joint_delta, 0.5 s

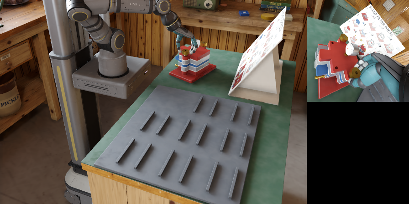R joints -77 -48 -55 134 -56 47 31, 392 52 128, 0 0 -100, 95 31 0, 33, tips 12 17 104, 18 61 105, 3 63 105. Torso joints 489. Base. Camera 728 -1112 657, -32 77 -55, 92 38 -1

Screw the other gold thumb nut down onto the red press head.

R502504502501498499510478t501513498i499491499m501495499 B500500500
